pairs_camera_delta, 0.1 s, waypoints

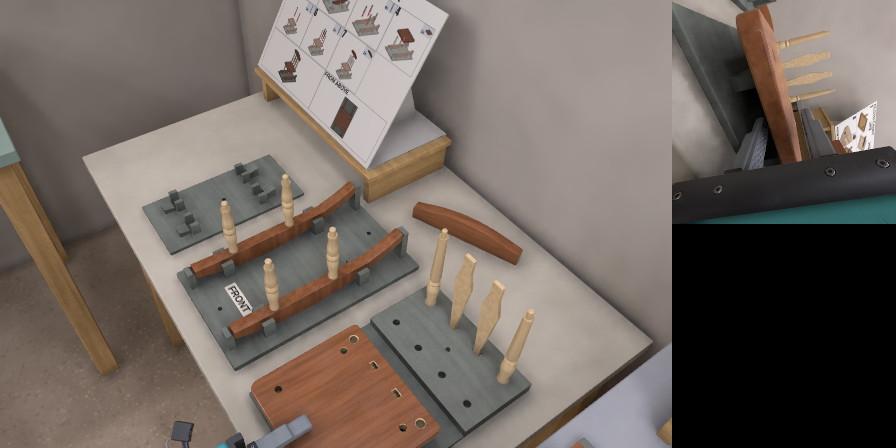R -45 279 785, 84 -40 37, 0 -68 -74, 40. Base. Camera 1514, 0 -68 -73

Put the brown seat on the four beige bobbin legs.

position x=-1 y=+0 z=+0 rotation rx=-0.5 ry=-0.3 rz=-0.4 grip=-40 | base forward=+0 left=+0 turn_left=+0.0
